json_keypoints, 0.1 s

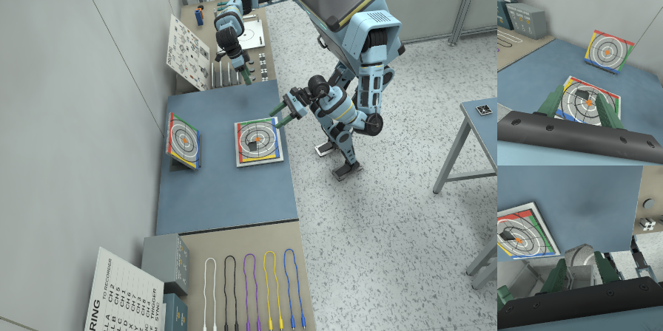R 522 27 1016, -19 27 -94, -36 -91 -19, 52. L 536 327 1030, 89 -9 -46, -10 -99 -1, 60. Base. Camera 898 1289 2158, -13 -58 -80, -90 40 -15
{"right": {"points": [545.4, -6.4, 1129.3, 535.3, 59.6, 1023.2, 509.4, -6.5, 1009.3]}, "left": {"points": [429.4, 337.3, 1084.6, 531.5, 286.9, 1029.6, 539.8, 366.3, 1030.2]}, "base": [0.0, 0.0, 0.000]}

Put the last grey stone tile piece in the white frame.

{"right": {"points": [531.8, 19.5, 1118.9, 528.8, 60.3, 1001.8, 517.2, -0.8, 997.4]}, "left": {"points": [429.6, 337.1, 1084.7, 531.7, 286.5, 1029.7, 540.0, 365.9, 1030.1]}}
